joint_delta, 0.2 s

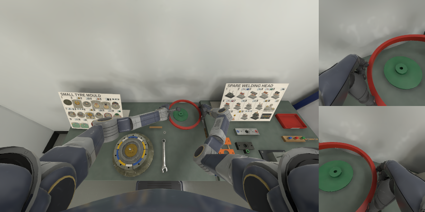R joints 1 23 40 58 25 -55 -40, 550 -308 76, 4 32 -95, 99 -11 1, 63, tips -1 -5 122, 11 102 123, 6 44 72, -10 40 63, -21 39 57. L joints -2 44 -85 47 8 -37 97, 555 -80 70, 3 -32 -95, -99 -10 0, 58, tips -3 1 122, 11 -100 125, 6 -43 68, -9 -40 60, -21 -39 55. Torso joints 832. Base. Head 0 56. Camera 108 -1 831, 56 0 -83, 0 -100 0

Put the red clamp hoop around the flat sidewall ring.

R479493490560494450543485t515513504i505480503m500500497r500500498l501501498 L522516498569524460476485t517488504i504510503m500500498r500500498l500499498 B500500500
